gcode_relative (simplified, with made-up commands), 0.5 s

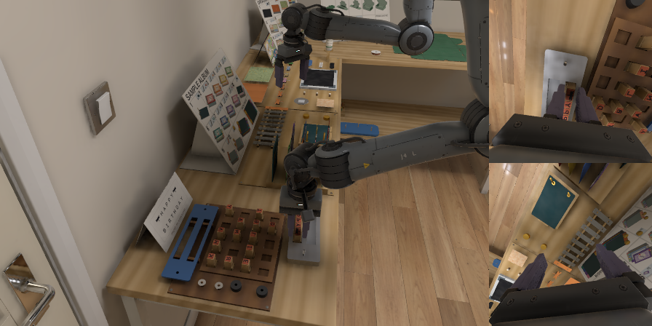R 340 -272 210, 0 0 -100, 71 71 0, 94. L 258 275 48, 0 0 -100, 100 4 0, 24. Base. Camera 238 953 735, 18 -79 -58, -98 -20 -2

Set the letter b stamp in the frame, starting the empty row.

T2 G91 G1 X37.2 Y-6.4 Z30.0 A-0.1 B-0.1 C-0.8 S23.9
